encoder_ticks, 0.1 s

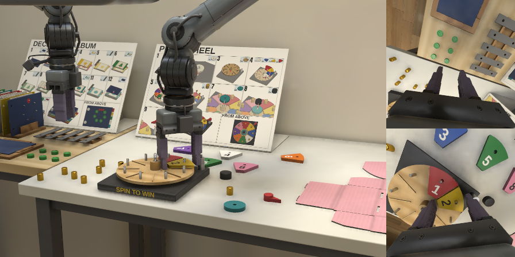R joints 81 9 -126 106 -56 -18 -41, 309 -43 44, 0 0 -100, 72 -70 0, 71. L joints 88 59 -120 113 -61 -13 60, 379 322 109, 0 0 -100, 99 17 0, 38. Torso joints 597. Base. Camera -765 -542 421, 89 39 -24, 40 -92 -1
2969,2147,615,3253,1412,1840,1578,71,3044,2721,687,3331,1358,1900,2734,38,597,0,0,2048

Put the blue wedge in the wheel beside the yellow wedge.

2981,2153,622,3269,1402,1844,1588,72,3044,2721,687,3330,1358,1900,2734,38,597,0,0,2048
